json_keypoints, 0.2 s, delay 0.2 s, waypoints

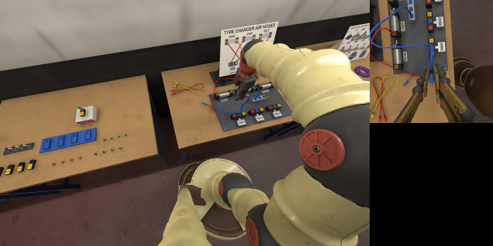R 510 -20 299, 9 -20 -97, -92 -39 -1, 12. Base. Camera 36 203 863, 41 7 -91, 18 -98 0
{"arm": {"points": [498.7, 4.4, 416.4, 524.5, -13.9, 299.6, 495.4, -26.1, 299.3]}, "base": [0.0, 0.0, 0.000]}

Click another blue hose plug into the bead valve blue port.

{"arm": {"points": [453.0, -105.0, 352.0, 508.4, -135.6, 249.5, 495.8, -151.2, 249.3]}, "base": [-0.3, 0.5, 0.000]}
